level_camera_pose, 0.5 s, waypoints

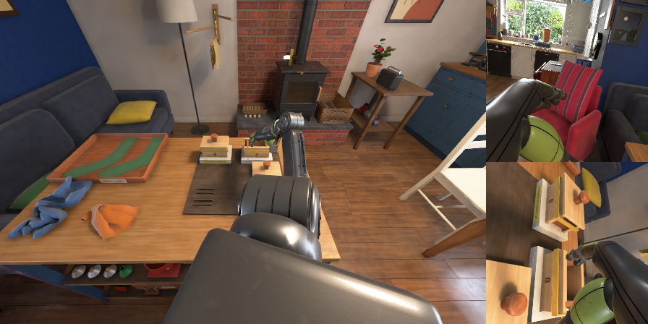R 95 485 610, 17 93 32, -87 -1 50, 96, tips 15 -12 123, 24 106 124, 6 107 126, -10 40 66, -21 39 60. L -515 304 -144, -54 56 63, 84 38 39, 96, tips 15 12 123, 21 -106 124, 4 -106 125, -13 -107 122, -28 -104 102. Base. Head -71 43. Camera 642, 0 68 73, 100 0 0
R524621403517593532413499550096t500500500i500500500m500500500r500500500l500500500 L371576214446556563584538539096t500500500i500500500m500500500r500500500l500500500 B500500500 E500500

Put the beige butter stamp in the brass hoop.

R527623393502587549400499505096 L371576214446556563584537539096
